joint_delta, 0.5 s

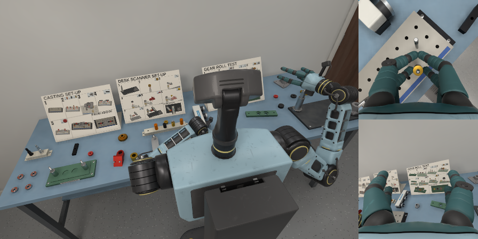R joints -9 37 70 131 -90 73 -89, 394 -454 1268, 97 22 -7, 19 -94 -28, 112, tips 19 -66 131, 19 66 131, -19 66 131, -19 -66 131. L joints 39 13 -63 111 -150 87 -65, 415 -81 922, 33 -35 -88, -74 -67 -1, 0, tips 19 6 131, 19 -7 130, -19 -17 131, -19 17 131. Torso joints 734. Base. Camera -276 154 1740, 74 -9 -67, -20 -98 -9

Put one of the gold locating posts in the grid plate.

L490506489488490476498500t500498500i500503498m500506498r500495498 B500500500
